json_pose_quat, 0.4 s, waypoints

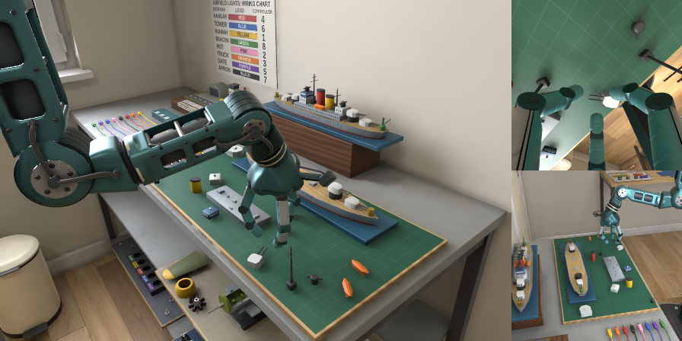R 393 -64 67, -9 -2 -100, -98 -18 9, 39, tips 0 -28 153, 24 14 152, -24 14 152. Base. Camera 57 -527 491, 49 74 -46, 82 -57 -5
{"arm": {"position": [0.393, -0.064, 0.067], "rotation": [0.037, 0.767, -0.639, -0.027], "gripper": 0.039, "thumb": [0.000, -0.028, 0.153], "index": [0.024, 0.014, 0.152], "middle": [-0.024, 0.014, 0.152]}, "base": [0.000, 0.000, 0.000]}

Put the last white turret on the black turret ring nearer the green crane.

{"arm": {"position": [0.352, -0.062, 0.049], "rotation": [0.000, 0.677, -0.736, 0.002], "index": [0.023, 0.013, 0.152]}}
